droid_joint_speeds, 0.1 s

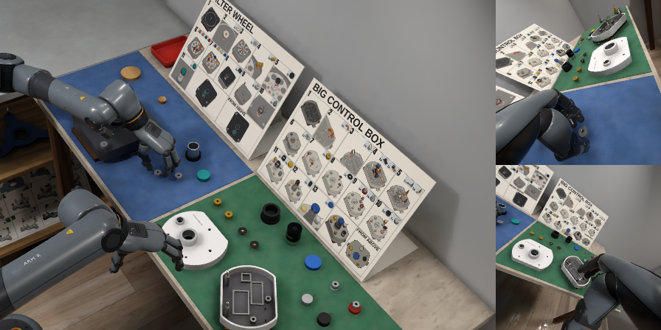R joints 76 120 -63 120 -78 60 -156, 465 -317 1073, 0 0 -100, 100 0 0, 96, tips 17 -13 122, 29 106 123, 6 107 125, -18 107 121. L joints 46 53 -46 112 56 -65 25, 599 91 889, 0 -1 -100, -80 60 0, 27, tips 17 -25 123, 25 -69 125, 6 -69 125, -13 -40 66. Torso joints 579. Base. Camera 291 -1117 2180, 30 64 -71, 93 -35 8

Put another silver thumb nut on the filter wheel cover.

[0.00, 0.00, 0.00, -0.01, 0.00, 0.00, 0.00, 0.00, 0.000, 0.000, 0.000, 0.000, 0.000, 0.000, 0.000, 0.000, 0.000, 0.000, 0.000, 0.000, -0.03, -0.03, -0.04, -0.04, -0.06, 0.04, 0.00, 0.72, 0.000, 0.000, 0.000, 0.000, 0.000, 0.000, 0.000, 0.000, 0.000, 0.000, 0.000, 0.000, 0.000, 0.000, 0.000, 0.00]
